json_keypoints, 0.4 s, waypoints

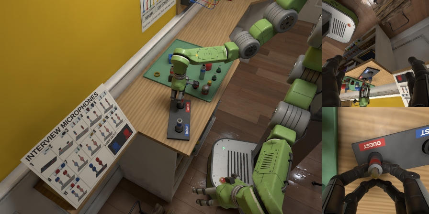R 504 18 78, 0 0 -100, 11 99 0, 18, tips 18 -17 146, 18 17 146, -18 5 145, -18 -4 145. L 303 503 181, 26 -43 -87, 85 52 0, 126, tips 18 74 147, 18 -74 147, -18 -74 147, -18 74 147. Base. Camera 435 830 946, 12 -64 -76, -98 -20 0
{"right": {"points": [504.5, 18.5, 198.0, 502.3, -0.8, 78.0, 506.6, 37.0, 77.9], "thumb": [18.2, -16.8, 145.6], "index": [18.4, 17.2, 145.5], "middle": [-18.4, 5.4, 145.1], "ring": [-18.4, -4.3, 145.5]}, "left": {"points": [271.5, 553.8, 285.3, 365.5, 541.0, 181.6, 241.1, 464.4, 181.3], "thumb": [18.4, 74.0, 146.6], "index": [18.4, -74.1, 146.5], "middle": [-18.4, -74.1, 146.5], "ring": [-18.4, 74.1, 146.5]}, "base": [0.0, 0.0, 0.000]}

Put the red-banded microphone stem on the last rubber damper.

{"right": {"points": [503.6, 13.6, 196.2, 498.6, 2.4, 76.2, 508.6, 23.9, 76.1], "thumb": [18.3, 4.1, 135.6], "index": [16.4, -13.5, 129.7], "middle": [-18.4, -22.8, 126.9], "ring": [-18.4, 24.8, 126.3]}, "left": {"points": [272.0, 553.3, 284.6, 366.3, 539.5, 181.4, 240.9, 464.5, 180.2]}, "base": [0.1, 0.1, 0.000]}
